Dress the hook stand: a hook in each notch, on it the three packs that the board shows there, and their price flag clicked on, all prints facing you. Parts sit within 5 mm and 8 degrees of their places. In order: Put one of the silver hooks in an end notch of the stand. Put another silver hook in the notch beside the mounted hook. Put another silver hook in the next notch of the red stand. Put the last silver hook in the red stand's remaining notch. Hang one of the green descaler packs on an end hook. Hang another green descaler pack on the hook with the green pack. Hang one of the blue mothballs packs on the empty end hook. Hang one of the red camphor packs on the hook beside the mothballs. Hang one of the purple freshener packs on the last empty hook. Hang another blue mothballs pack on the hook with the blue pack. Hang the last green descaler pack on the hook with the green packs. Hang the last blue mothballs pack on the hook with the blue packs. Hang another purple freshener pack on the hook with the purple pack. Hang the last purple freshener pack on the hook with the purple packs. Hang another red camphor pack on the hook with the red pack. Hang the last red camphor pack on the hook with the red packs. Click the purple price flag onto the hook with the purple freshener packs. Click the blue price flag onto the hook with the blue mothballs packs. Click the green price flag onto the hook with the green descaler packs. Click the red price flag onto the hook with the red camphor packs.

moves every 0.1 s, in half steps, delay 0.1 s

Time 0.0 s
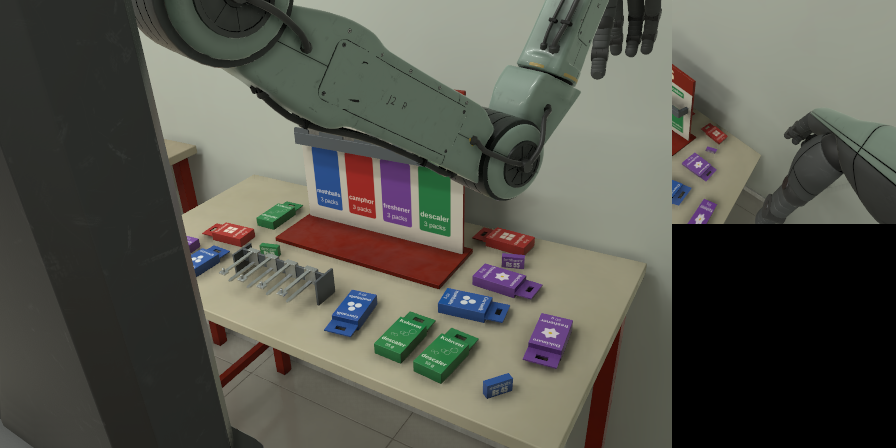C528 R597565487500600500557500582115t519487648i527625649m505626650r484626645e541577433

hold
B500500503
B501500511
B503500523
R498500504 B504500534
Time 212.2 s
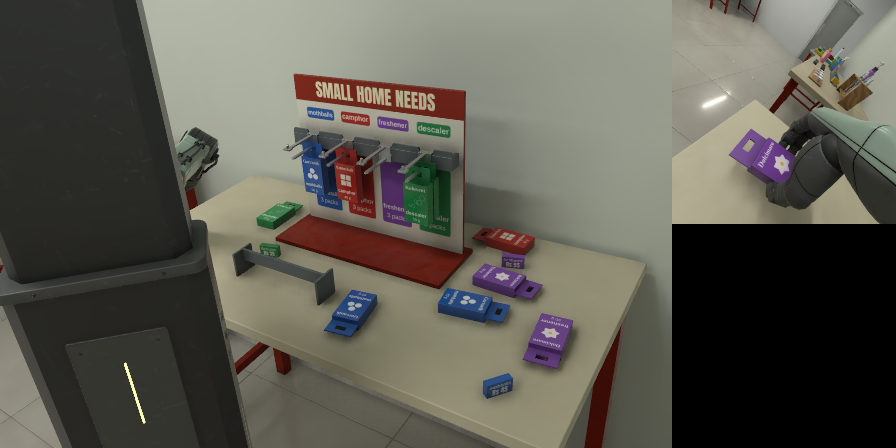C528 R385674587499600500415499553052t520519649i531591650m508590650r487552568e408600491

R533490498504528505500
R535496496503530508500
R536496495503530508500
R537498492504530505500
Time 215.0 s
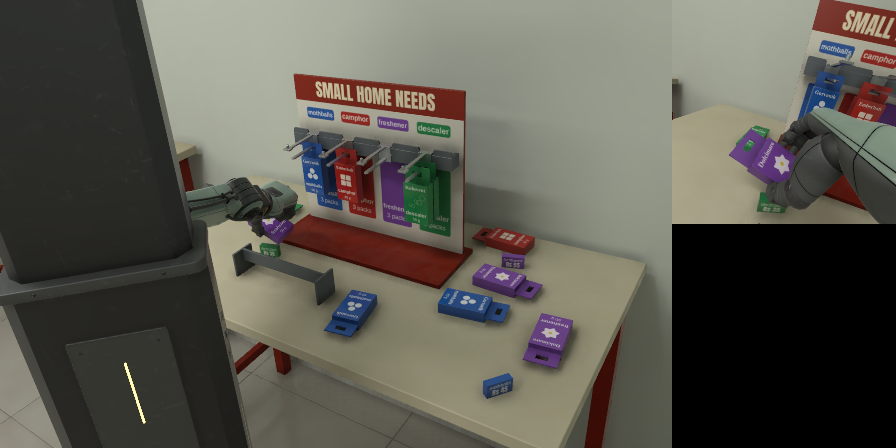C528 R446670579482587547561473574052t520519649i531591650m508590650r487552568e397600462

R542498486512528509500
R541498482512528509500
R543500478512528509500t500516498m500493499
R542500479513528508500
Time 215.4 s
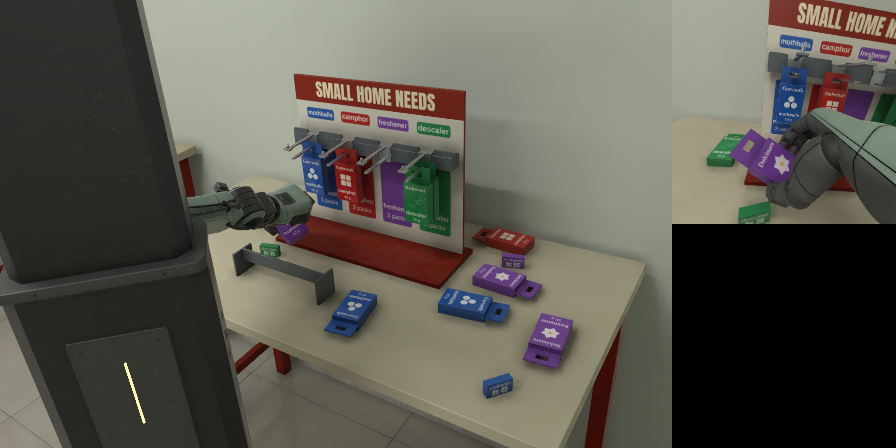C528 R456670576487581557578473556052t519519649i531590650m508590650r487552568e396599461

R539500478513528508500
R537500480513528508500
R537498480516528508500
R538496477516526508500
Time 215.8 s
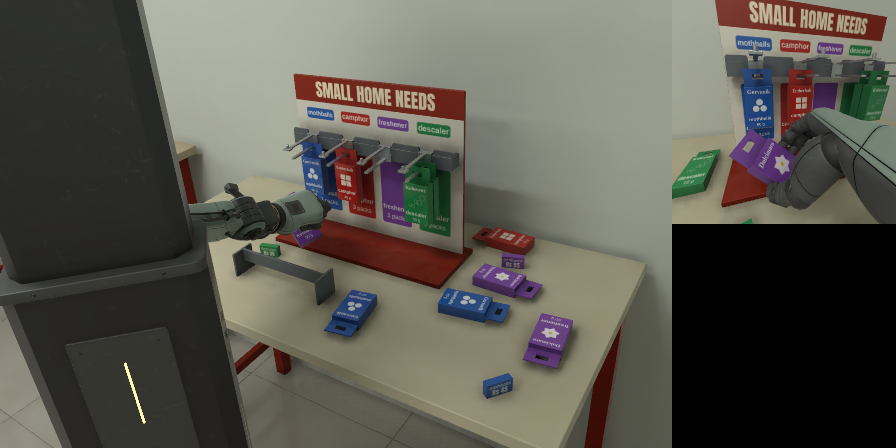C528 R465669572495574567590474535052t518519649i531590650m508591650r487552568e394599461

R537494472516526508500
R537494472518526507500
R534496472519526506500
R531492472521526504500
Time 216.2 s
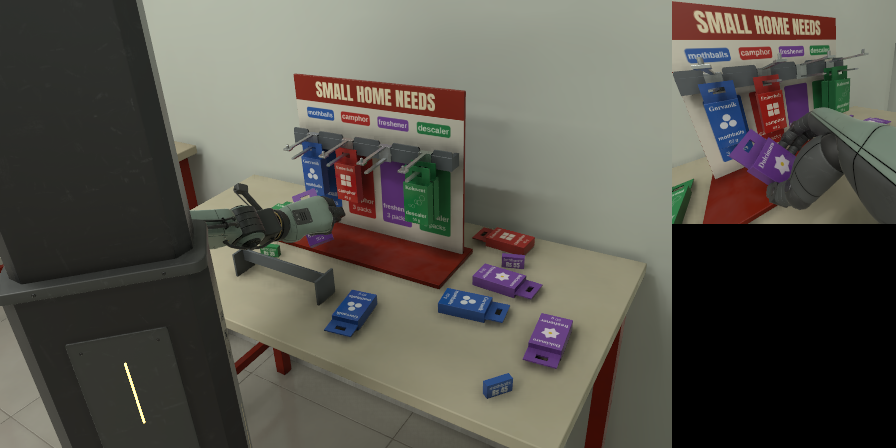C528 R474667567505564577596476513052t518519649i531590650m508591650r487552568e393599460

R528490471521524504500
R528488471521522504500t502516498i499492499
R527488472521522504500
R525486474522522503500
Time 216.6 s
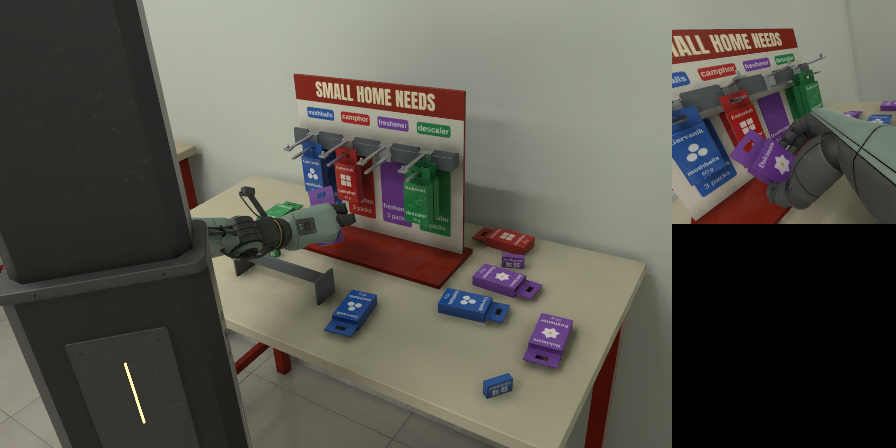C528 R481664562518551584598480492052t518519649i531590650m508591650r487552568e392599460

R524486475524522502500
R524484475524522502500
R522482473524520502500
R520482473526520501500
